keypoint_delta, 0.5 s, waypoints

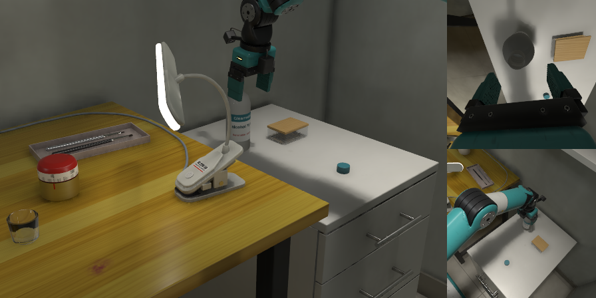R 61 426 1283, -10 99 10, 71 0 70, 86. Camera 588, 0 41 91, 100 0 0

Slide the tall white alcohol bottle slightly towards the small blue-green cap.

R474541526
